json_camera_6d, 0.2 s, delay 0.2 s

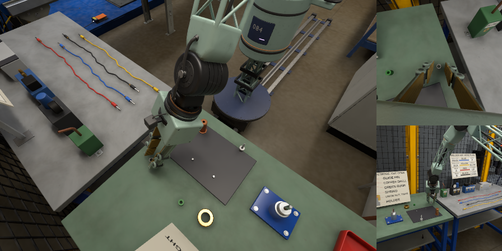R -118 105 592, -43 62 66, -40 -78 47, 39. Camera 588, 0 -53 -85
{"arm": {"position": [-0.118, 0.105, 0.592], "rotation": [-0.810, 0.061, -0.583, -0.400, -0.784, 0.474], "gripper": 0.039}}

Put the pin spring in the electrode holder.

{"arm": {"position": [-0.120, 0.108, 0.595], "rotation": [-0.808, 0.057, -0.586, -0.402, -0.782, 0.477], "gripper": 0.029}}
